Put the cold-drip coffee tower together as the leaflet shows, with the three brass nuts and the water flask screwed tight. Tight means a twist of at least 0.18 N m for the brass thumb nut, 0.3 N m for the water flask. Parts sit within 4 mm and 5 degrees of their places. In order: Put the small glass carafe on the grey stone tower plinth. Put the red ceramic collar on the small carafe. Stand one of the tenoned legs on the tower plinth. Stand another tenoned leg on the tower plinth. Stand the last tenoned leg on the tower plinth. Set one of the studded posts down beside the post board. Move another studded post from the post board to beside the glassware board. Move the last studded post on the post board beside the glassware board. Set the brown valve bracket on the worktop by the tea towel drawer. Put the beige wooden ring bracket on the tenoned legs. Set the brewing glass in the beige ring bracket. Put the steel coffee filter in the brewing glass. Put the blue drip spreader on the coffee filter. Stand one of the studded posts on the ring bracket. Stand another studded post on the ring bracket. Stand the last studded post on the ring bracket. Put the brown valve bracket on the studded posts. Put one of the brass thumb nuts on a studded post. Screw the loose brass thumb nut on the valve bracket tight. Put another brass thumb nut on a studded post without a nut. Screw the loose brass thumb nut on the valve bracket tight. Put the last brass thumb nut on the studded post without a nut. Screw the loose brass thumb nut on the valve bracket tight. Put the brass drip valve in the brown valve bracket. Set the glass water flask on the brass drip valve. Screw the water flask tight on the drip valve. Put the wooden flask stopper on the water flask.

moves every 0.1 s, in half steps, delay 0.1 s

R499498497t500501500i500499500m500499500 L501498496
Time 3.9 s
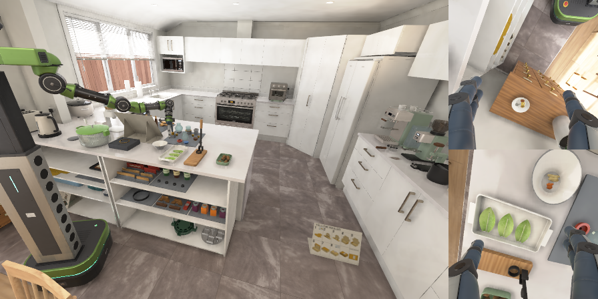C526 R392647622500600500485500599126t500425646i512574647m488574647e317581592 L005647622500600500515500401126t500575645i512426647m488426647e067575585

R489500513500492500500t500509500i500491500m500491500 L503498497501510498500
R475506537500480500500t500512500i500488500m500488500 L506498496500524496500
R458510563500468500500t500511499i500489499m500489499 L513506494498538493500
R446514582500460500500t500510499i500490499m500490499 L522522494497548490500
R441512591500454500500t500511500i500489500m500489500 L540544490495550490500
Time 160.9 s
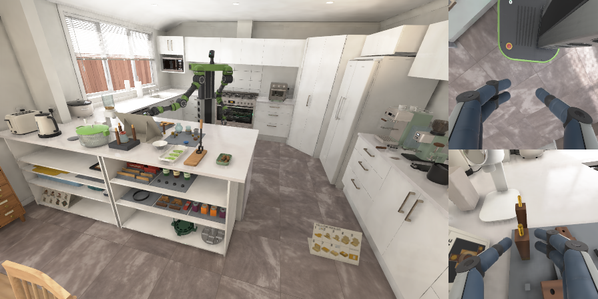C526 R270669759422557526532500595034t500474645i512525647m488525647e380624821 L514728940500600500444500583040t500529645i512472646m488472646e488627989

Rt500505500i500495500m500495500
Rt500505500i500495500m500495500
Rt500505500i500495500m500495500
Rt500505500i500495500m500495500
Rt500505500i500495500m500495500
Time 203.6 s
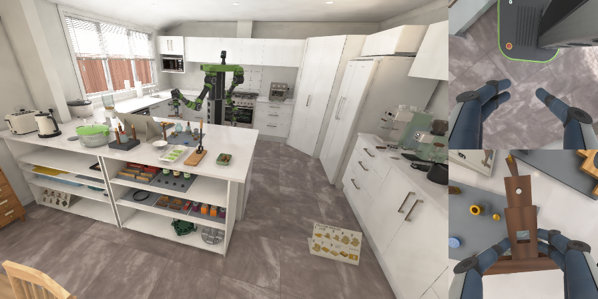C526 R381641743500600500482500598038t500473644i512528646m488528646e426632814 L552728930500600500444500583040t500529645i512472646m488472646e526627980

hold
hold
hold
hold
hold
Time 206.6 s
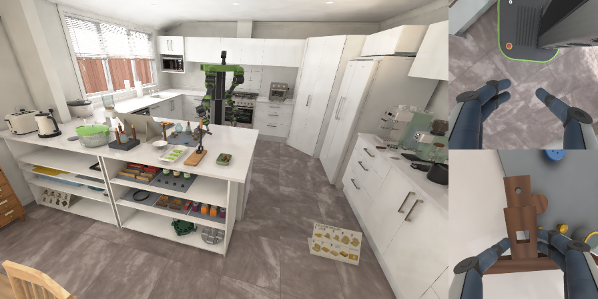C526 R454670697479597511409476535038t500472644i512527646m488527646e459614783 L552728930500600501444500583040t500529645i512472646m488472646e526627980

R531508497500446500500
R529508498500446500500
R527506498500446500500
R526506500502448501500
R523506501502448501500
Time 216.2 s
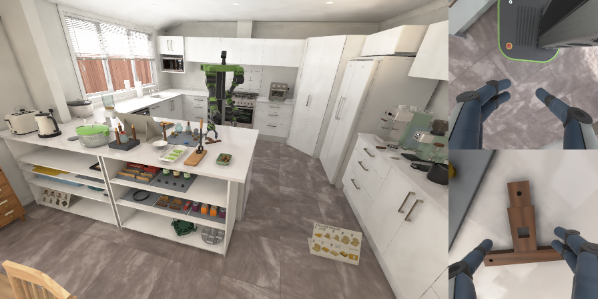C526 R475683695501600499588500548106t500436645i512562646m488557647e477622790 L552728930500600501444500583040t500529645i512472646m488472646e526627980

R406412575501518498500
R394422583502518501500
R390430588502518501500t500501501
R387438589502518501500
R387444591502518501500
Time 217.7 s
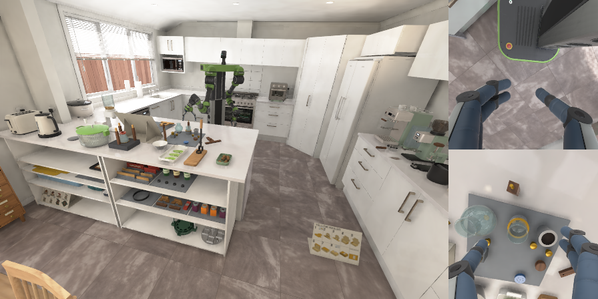C526 R412651743502600499599498513118t500432646i512568646m488567647e451641814 L552728930500600500444500583040t500529645i512472646m488472646e526627980

R382490591501518503500
R380494590501518503500
R378498592501518503500
R376502591500518500500
R375506593500518500500
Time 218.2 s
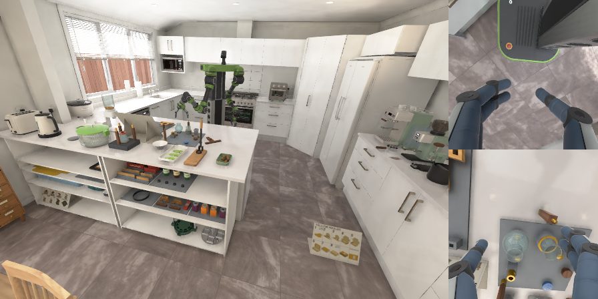C526 R389649760501600499600499501118t500432646i512568646m488567647e443643821 L552728930500600500444500583040t500529645i512472646m488472646e526627980

R376510591500520500500
R375514588501520503500
R374520586501520503500
R376526586501518503500
R376534586499518502500
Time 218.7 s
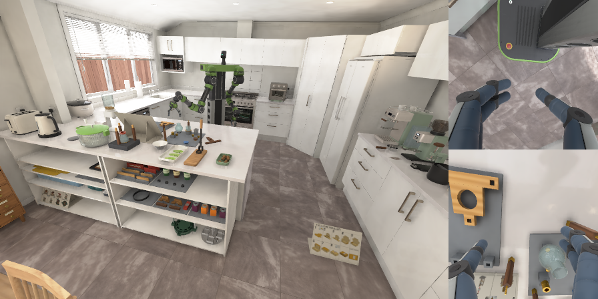C526 R364652777501600499599498488118t500432646i512568646m488567647e433642827 L552728930500600500444500583040t500529645i512472646m488472646e526627980

R378544585499518502500
R382552580499518502500
R392562578501518503500
R406568570501516503500
R430566552501514503500
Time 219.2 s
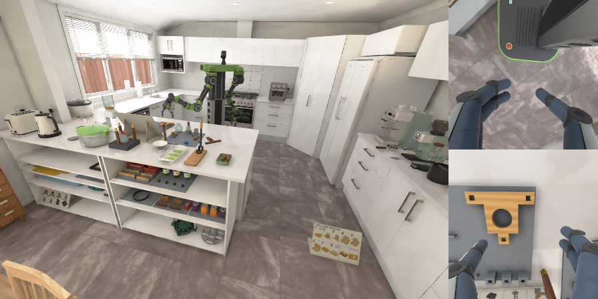C526 R340660793501600499597498476118t500432646i512568646m488567647e423639832 L551728931500600500444500583040t500529645i512472646m488472646e526627980

R454558534501510503500
R478544517501508503500
R490530509
R498518506
R499510502499502502500
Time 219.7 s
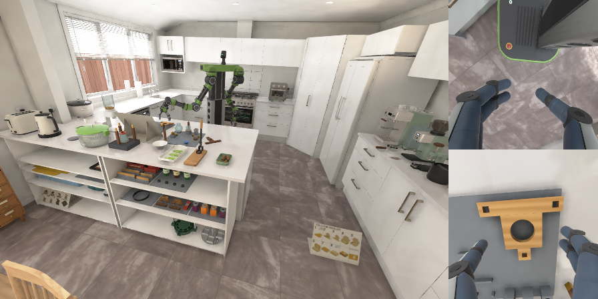C526 R331671801501600500595499469118t500432646i512568646m488567647e420638835 L551728931500600500444500583040t500529645i512472646m488472646e526627980

hold
R502500501
hold
R502498501
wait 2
R502498501
hold
R504498500
hold
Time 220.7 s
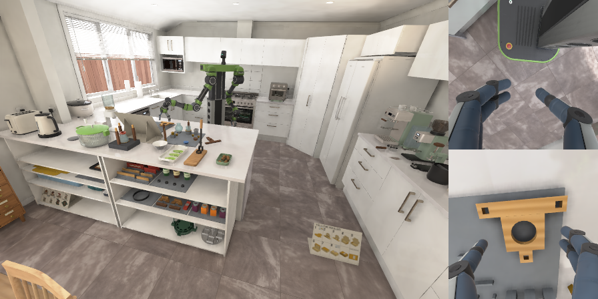C526 R330673801500600500595500468118t500432646i512568646m488567647e420639835 L551728931500600500444500583040t500529645i512472646m488472646e526627980

hold
R503500499
hold
hold
hold
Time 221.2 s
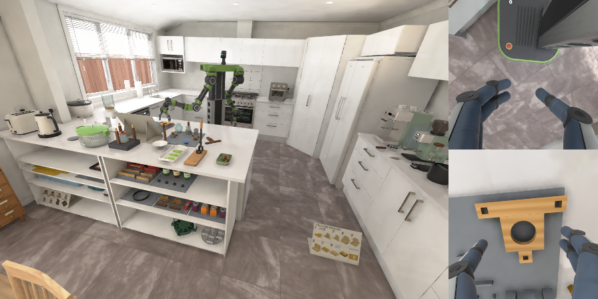C526 R330673801500600500595500468118t500432646i512568646m488567647e421639835 L551728931500600500444500583040t500529645i512472646m488472646e526627980

R502516501
R502536501
R502552501
R502556501
R504548500
R504540500
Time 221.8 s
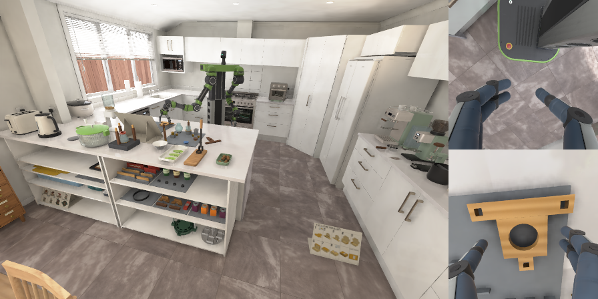C526 R330680801500600500595500468118t500432646i512568646m488567647e421639836 L551728931500600500444500583040t500529645i512472646m488472646e526627980

R504526500
hold
hold
Rt500504500i500495501m500496500
Ri500494501
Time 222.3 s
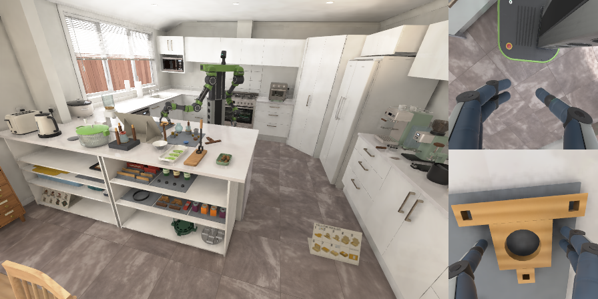C526 R331685801500600500595500468118t500432646i512568646m488567647e422640836 L551728931500600500444500583040t500529645i512472646m488472646e526627980

Rt500504500i500495500m500496500
Rt500504500i500496500m500496500
Rt500504500i500496500m500496500
Rt500504500i500496500m500496500
Rt500504500i500496500m500496500
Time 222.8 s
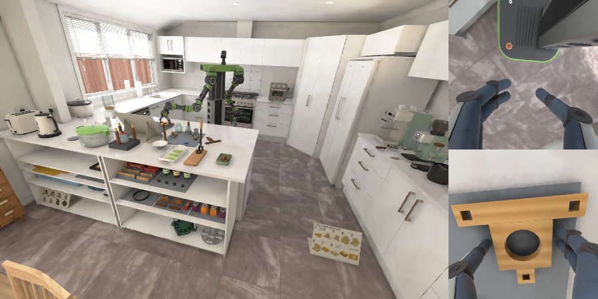C526 R331685801500600500595500468104t500439646i512560647m488560647e422640836 L551728931500600500444500583040t500529645i512472646m488472646e526627980

Rt500504500i500496500m500496500
Rt500504500i500496500m500496500
Rt500504500i500495500m500495500
Rt500504500i500495500m500495500
Rt500504500i500495500m500495500
Rt500504500i500495500m500495500
Rt500500499i500499500m500499500
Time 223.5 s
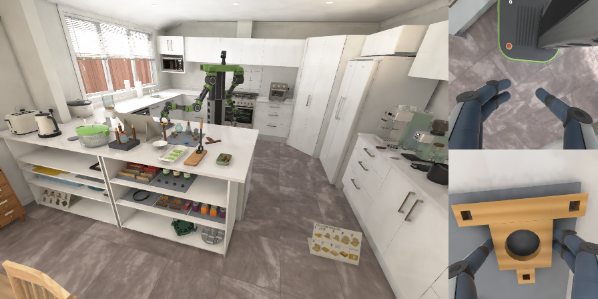C526 R331685801500600500595500468088t500446645i512551647m488551647e422640836 L551728930500600500444500583040t500529645i512472646m488472646e526627980

Rt500513500i500490500m500491500
Rt500527498i500480499m500481499
Rt500536495i500473498m500473498
Ri500472498m500473498
Rt500536494i500469497m500470497
hold
R502494501
R502478501
R502460501
R500448500
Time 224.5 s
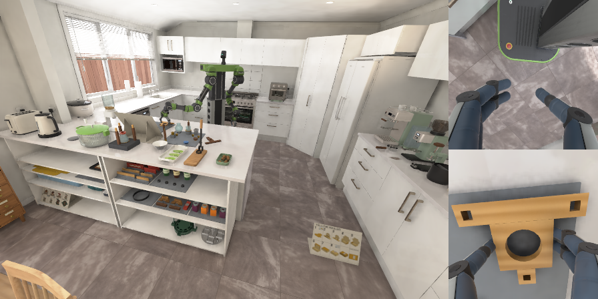C526 R331685801500600500595500468083t500450645i512550646m488550646e422640836 L551728930500600500444500583040t500529645i512472646m488472646e526627980

R502446501
R502460501
R502476501
R502488501
hold
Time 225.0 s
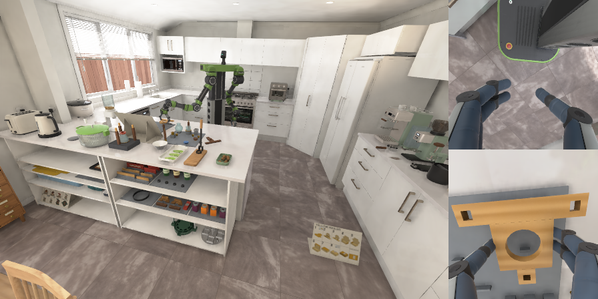C526 R330677801500600500595500468083t500450645i512550646m488550646e421639836 L551728931500600500444500583040t500529645i512472646m488472646e526627980

hold
hold
R497476497495516496500
R490454492490530492500
R480438486485542488500
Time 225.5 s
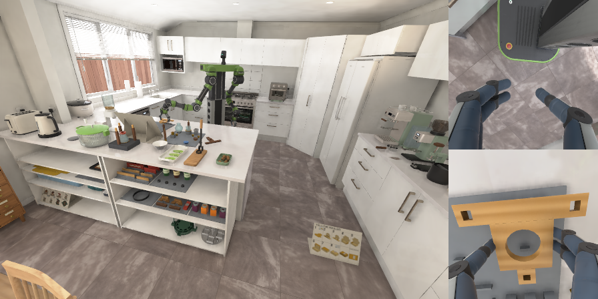C526 R330675801501600499594499465083t500450645i512550646m488550646e421639835 L551728930500600500444500583040t500529645i512472646m488472646e526627980

R474438479484546485500
R468444472485548483500
R466448465487548484500
R468454462487550484500
R471456459486550486500
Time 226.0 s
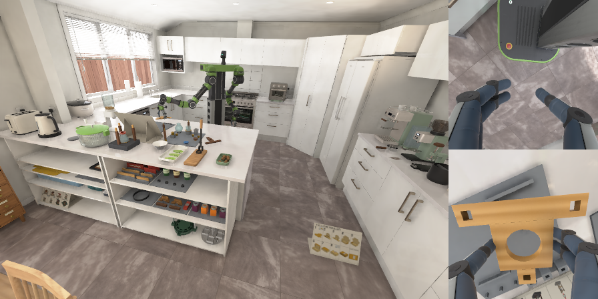C526 R324664795509599487578485439083t500450645i512550646m488550646e409629831 L551728930500600500444500583040t500529645i512472646m488472646e526627980

R473460455486550486500
R472460452485550488500
R475462449487550489500
R476464446487550490500
R483466444487550490500
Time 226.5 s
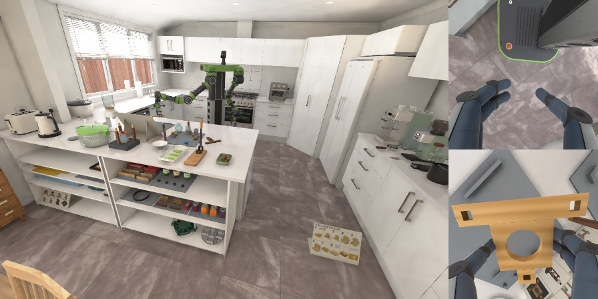C526 R318657786511596474551473418083t500450645i512550646m488550646e398615825 L551728930500600500444500583040t500529645i512472646m488472646e526627980

R486468443488552493500
R489470440488552493500
R492470439487552495500
R495470436487552495500
R498470435487552495500
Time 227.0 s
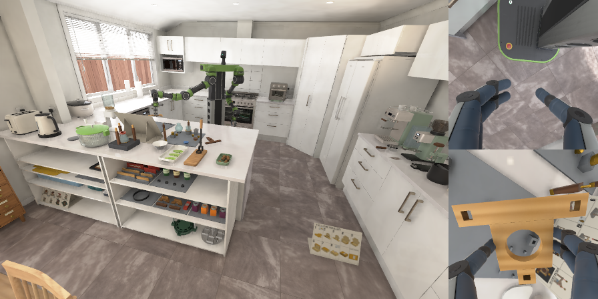C526 R315652774504593463519463409083t500450645i512550646m488550646e392602820 L551728930500600500444500583040t500529645i512472646m488472646e526627980

R503470432489552496500
R506470431490552498500
R511472429490552498500
R515474430490552498500
R517472429492552499500
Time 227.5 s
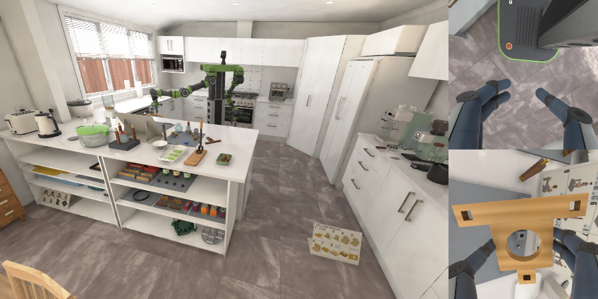C526 R315646760492590457486456411083t500450645i512550646m488550646e391592814 L551728930500600500444500583040t500529645i512472646m488472646e526627980

R522474429492552499500
R526472429493552502500
R532476431493552502500
R538474431494552500500
R542476433494552500500
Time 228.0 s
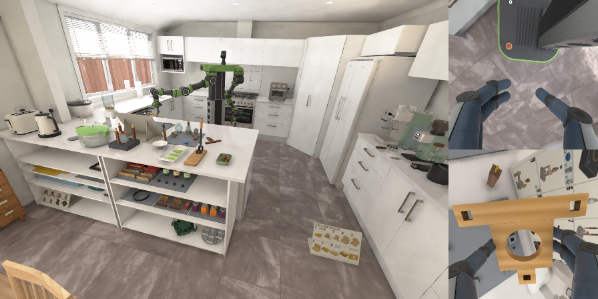C526 R318642746477588458456452424083t500450645i512550646m488550646e393588808 L551728930500600500444500583040t500529645i512472646m488472646e526627980

R547476435496552499500
R552478434496552499500
R558478435496554499500
R562476436498554499500
R568478437498554499500
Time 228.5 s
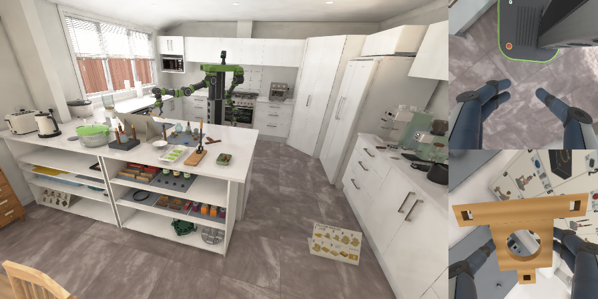C526 R327638733464587467432451445083t500450645i512550646m488550646e399587801 L551728930500600500444500583040t500529645i512472646m488472646e526627980

R573478436499552497500
R578480438497552497500
R581480442498552495500
R585480443498554495500
R588478447498554493500
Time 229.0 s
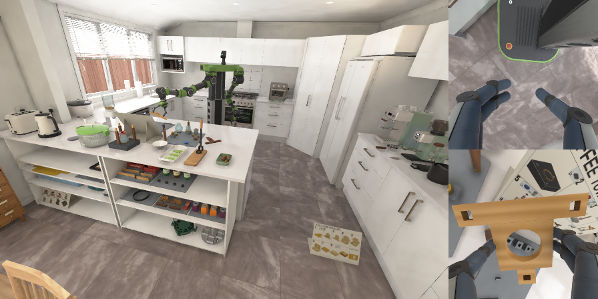C526 R340634721456588481417452473083t500450645i512550646m488550646e406586793 L551728930500600500444500583040t500529645i512472646m488472646e526627980

R595480449498554493500
R602480454499552491500
R611482458499552491500
R617482460497552490500
R625484466497552490500
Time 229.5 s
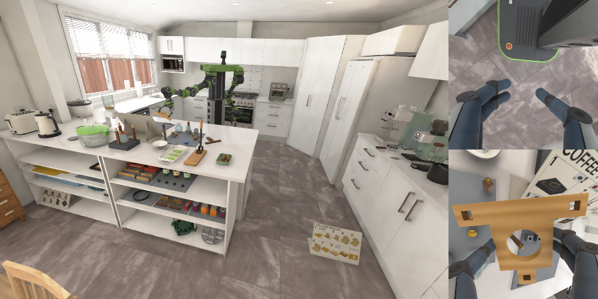C526 R359631711456590496410456505083t500450645i512550646m488550646e415585785 L551728930500600501444500583040t500529645i512472646m488472646e526627980

R632484470495552490500
R640488478496550488500
R646490485494550487500
R652492491493546486500
R653492498493544486500
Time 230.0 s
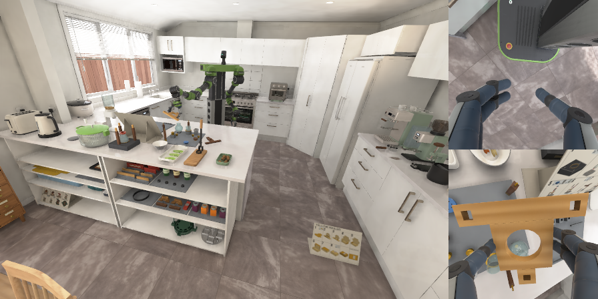C526 R385629705463593508415463536083t500450645i512550646m488550646e426593782 L552728930500600501444500583040t500529645i512472646m488472646e526627980

R654492507493540486500
R653492515493538486500
R650492523493534486500
R648494528493532486500
R648498533492528488500
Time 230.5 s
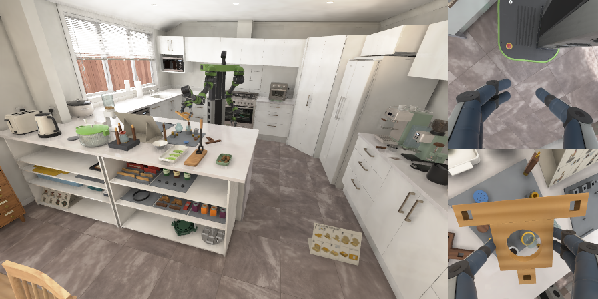C526 R415628706474596511424473560083t500450645i512550646m488550646e440608783 L552728930500600501444500583040t500529645i512472646m488472646e526627980

R649502537492526488500
R648506544492522488500
R646508549494518489500
R644510555494514489500
R640510560494512489500
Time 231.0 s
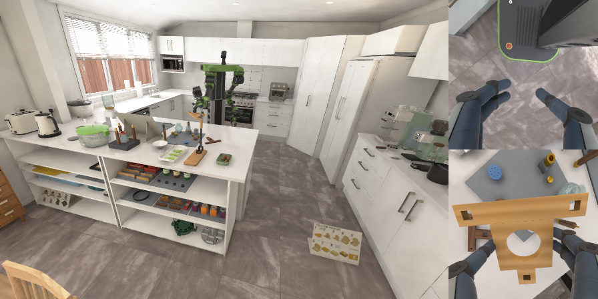C526 R444629713483598509433482572083t500450645i512550646m488550646e453621789 L552728930500600501444500583040t500529645i512472646m488472646e526627980

R638510563493510491500
R631510565493508491500
R596506551
R556504533
hold
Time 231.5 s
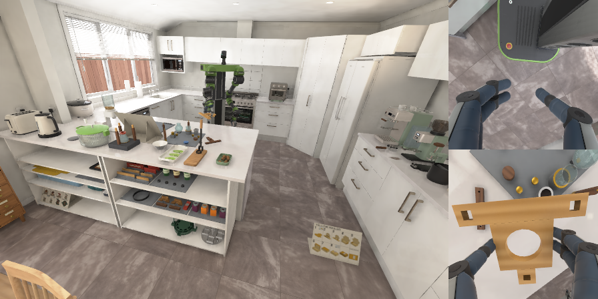C526 R469631724489599505437489577083t500450645i512550646m488550646e465631798 L552728930500600501444500583040t500529645i512472646m488472646e526627980

R506498507501500498500
R501498503
hold
hold
hold
hold
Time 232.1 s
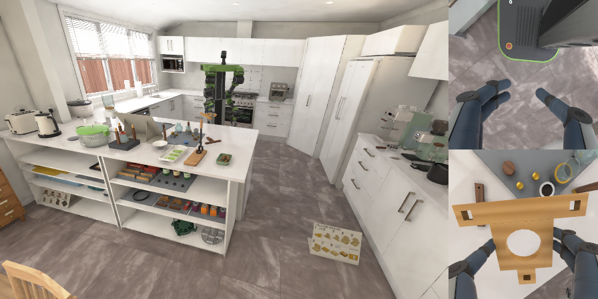C526 R470632724490599505437489577083t500450645i512550646m488550646e466632799 L552728930500600501444500583040t500529645i512472646m488472646e526627980

R499496504
hold
hold
R537504525499502497500
R573512548498502495500
R608520570496500494500
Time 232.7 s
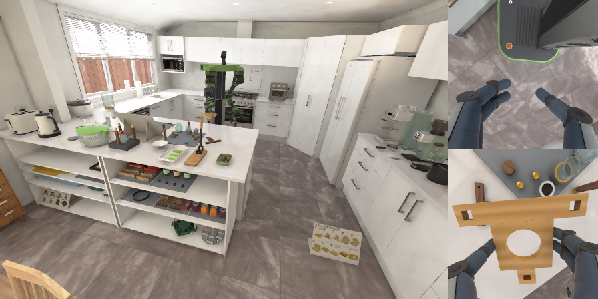C526 R472632726490599505437490577083t500450645i512550646m488550646e466632799 L552728930500600501444500583040t500529645i512472646m488472646e526627980

R620520582494496493500
R624518588495494491500
R621516591497492492500
R612516587497492490500
R603514583498490493500
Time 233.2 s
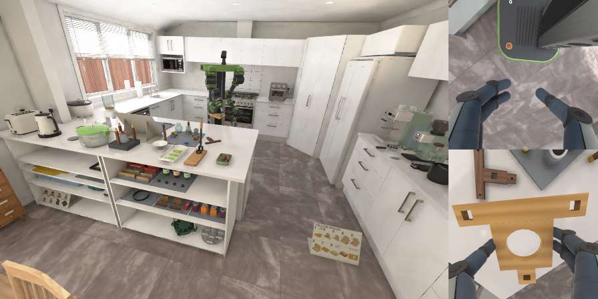C526 R495636741495600502435495575083t500450645i512550646m488550646e475640811 L552728930500600501444500583040t500529645i512472646m488472646e526627980

R589514578498490493500
R579512572500490494500
R555508552500492496500
hold
hold
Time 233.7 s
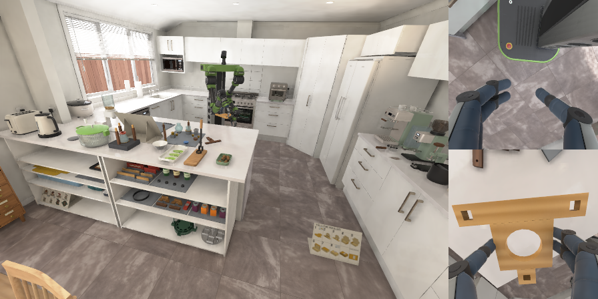C526 R512639754499600500430499571083t500450645i512550646m488550646e480645821 L552728930500600500444500583040t500529645i512472646m488472646e526627980

hold
R499500502
hold
hold
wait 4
B501501499
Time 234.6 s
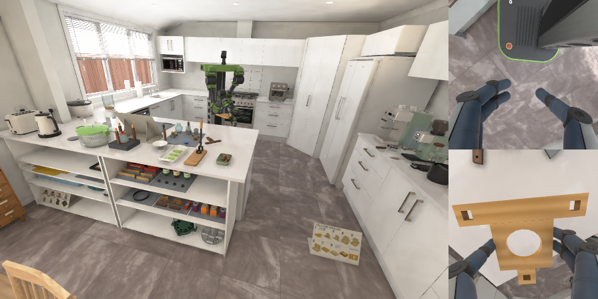C526 R512639755499600501430499571083t500450645i512550646m488550646e480646822 L552728930500600500444500583040t500529645i512472646m488472646e526627980

R499500502 B502504498
B504508495
B506512492
B509517489
R504498501 B512521487
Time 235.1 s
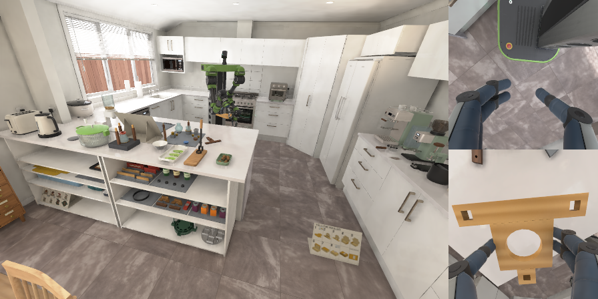C526 R513639755499600501431499572083t500450645i512550646m488550646e482646823 L556728930500600500446500584040t500529645i512472646m488472646e530627980

B514526484
B516529482
B518533479
B520537477
B522541474
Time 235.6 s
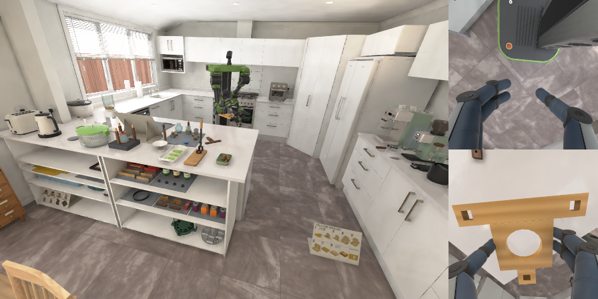C526 R520639756499600501436499576083t500450645i512550646m488550646e493646825 L574728928500600500451500587040t500529645i512472646m488472646e549627979

B524544472
B527547470
B529550468
B530553466
B531556464
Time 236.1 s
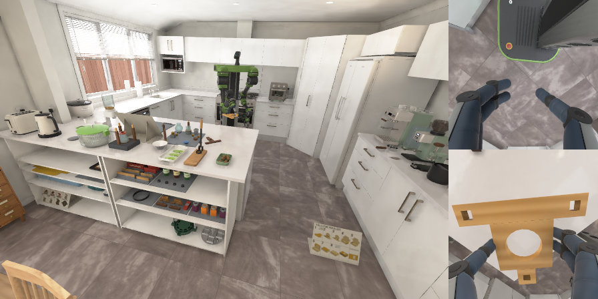C526 R531639756499600501444499583083t500450645i512550646m488550646e511646828 L603728921500600500461500592040t500529645i512472646m488472646e583627975

B533559462
B535561461
B536562460
B536564459
B537566458
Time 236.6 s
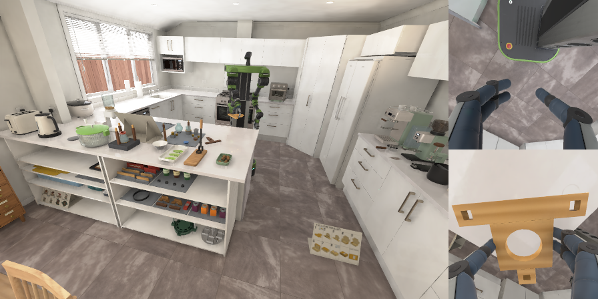C526 R546639755499600501456499590083t500450645i512550646m488550646e535646829 L640728909500600500474500596040t500529645i512472646m488472646e626627965

B538567457
B539568456
B540568456
B540569456
B540569456
